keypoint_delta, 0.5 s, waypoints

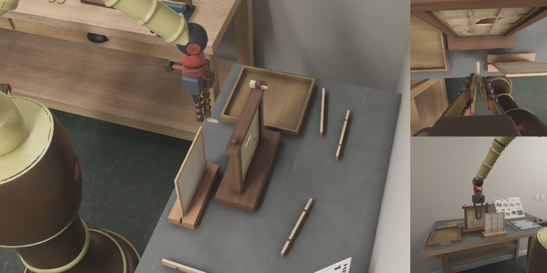R -114 1155 1048, -1 100 -1, -34 -1 -94, 13. Camera 1355, -7 77 64, 100 9 0

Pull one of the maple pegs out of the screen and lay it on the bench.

R509620519500500498504500506
